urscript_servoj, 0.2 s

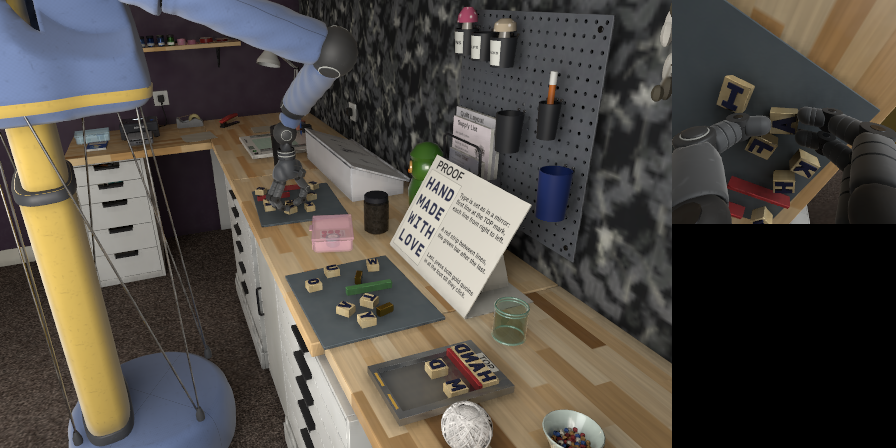R joints 68 18 -113 96 -62 -24 -28, 579 8 767, 0 0 -100, -97 -24 0, 29, tips 0 -27 158, 15 25 160, -15 25 160. Torso joints 933. Base. Camera -36 -1573 1460, 41 82 -41, 89 -46 -4
servoj([1.1839, 0.3095, -1.9755, 1.6695, -1.0830, -0.4179, -0.4837])
rq_move(206)
set_thumb([0.000, -0.027, 0.158])
set_index([0.015, 0.025, 0.160])
set_middle([-0.015, 0.025, 0.160])
set_torso([0.933])
set_base([0.000, 0.000, 0.0000])

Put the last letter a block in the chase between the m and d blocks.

rq_move(233)
set_thumb([0.000, -0.019, 0.155])
set_index([0.015, 0.016, 0.158])
set_middle([-0.015, 0.016, 0.158])
set_base([0.000, 0.000, 0.0002])
